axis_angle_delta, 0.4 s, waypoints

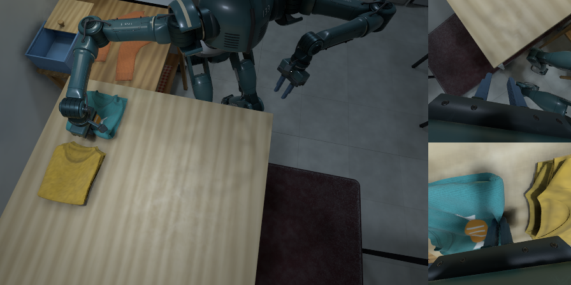R 175 -688 23, -11 -18 -98, 83 -56 1, 6. L 339 77 106, 22 -33 -92, -97 -16 -17, 34. Base. Camera 679 -392 884, -29 16 -94, 39 92 4

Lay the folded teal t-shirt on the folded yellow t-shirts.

right position: 0.8 -0.6 5.9; rotation: -0.68 -0.73 -0.01 3.0; gripper: 0.1
left position: 0.0 0.0 0.0
base: 0.0 0.0 0.0
